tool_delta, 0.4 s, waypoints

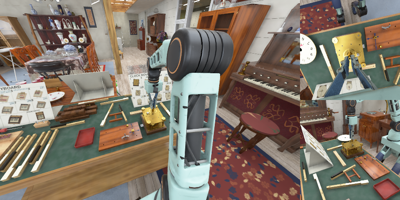R 20 428 537, 0 100 0, -93 0 -37, 9. Base. Camera 603, 0 58 81, 100 0 0

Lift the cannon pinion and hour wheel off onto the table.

R500500489500500500491 B500500500
